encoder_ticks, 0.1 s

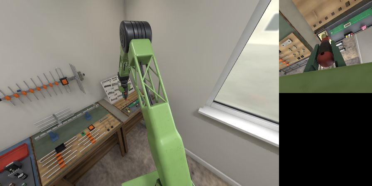R joints -7 36 103 0 41 -12, 832 90 166, -1 0 -100, 32 -95 0, 32. Torso joints 615. Base. Camera 25 170 760, 79 -23 -56, -28 -96 0
1973,2462,3225,2047,2510,1915,32,615,0,0,2048

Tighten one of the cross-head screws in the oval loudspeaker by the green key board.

1973,2462,3225,2047,2509,1915,1,615,0,0,2048
